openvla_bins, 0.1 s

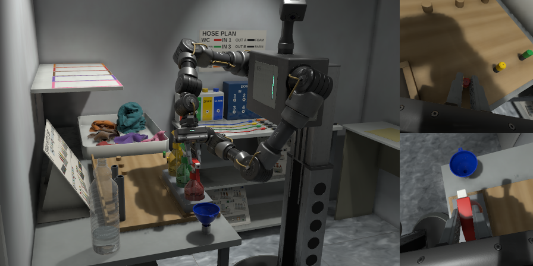R -19 100 1402, 14 97 -20, -94 7 -32, 21. L -122 136 1787, -69 61 39, 29 -26 92, 13. Base. Camera 695, 2 -96 -29

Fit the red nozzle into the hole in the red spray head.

128 128 128 128 128 128 0 128 126 127 128 128 128 0 128 128 128
